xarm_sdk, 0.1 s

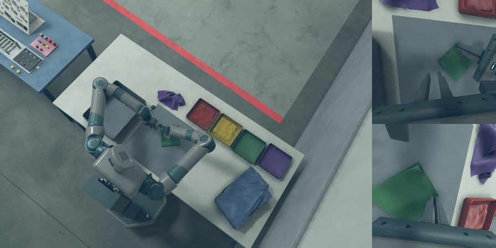R 566 -32 819, 37 0 -93, 93 0 37, 6. L 470 110 879, 3 -26 -97, 12 -96 26, 24. Base. Camera -36 -429 2976, 30 16 -94, 58 -81 5
right.set_servo_cartesian([565.6, -32.3, 819.0, 158.1, 0.2, 90.1])
right.set_gripper_position(40)
left.set_servo_cartesian([469.8, 109.9, 878.8, 164.9, -0.1, 6.9])
left.set_gripper_position(159)
base.move(0.0, 0.0, 0.0)

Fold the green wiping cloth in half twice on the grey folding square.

right.set_servo_cartesian([564.3, -32.2, 815.6, 158.5, 0.2, 90.4])
right.set_gripper_position(55)
left.set_servo_cartesian([470.3, 110.1, 878.5, 164.9, -0.1, 6.9])
base.move(0.1, 0.1, 0.0)
